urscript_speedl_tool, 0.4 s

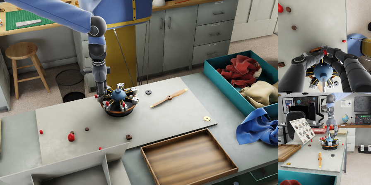R -195 896 1132, -2 100 6, -13 -6 99, 2, tips 0 -13 177, 15 15 179, -15 8 177. Base. Camera 1014, -1 62 78, 100 1 0

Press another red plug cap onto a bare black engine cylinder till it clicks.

speedl(in_tool([0.001, 0.008, -0.033, 0.00, 0.00, 0.00]), a=5)
rq_move(228)
set_thumb([0.000, -0.021, 0.001])
set_index([0.000, 0.022, 0.001])
set_middle([0.000, 0.024, 0.001])
set_base([0.000, 0.000, 0.000])
